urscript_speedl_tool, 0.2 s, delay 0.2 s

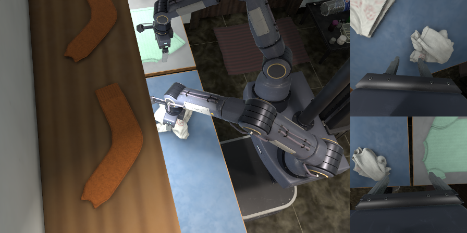R 21 1227 924, 0 100 0, -27 0 96, 110. L 68 1286 605, -3 100 0, 30 1 95, 50. Base. Camera 1450, 6 90 44, 100 -7 0

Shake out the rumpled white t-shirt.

speedl(in_tool([0.000, 0.000, 0.000, 0.00, 0.00, 0.00]), a=5) # right
rq_move(0) # right
speedl(in_tool([-0.026, 0.060, 0.076, -0.04, -0.06, 0.56]), a=5) # left
rq_move(139) # left
set_base([0.000, 0.000, 0.00])
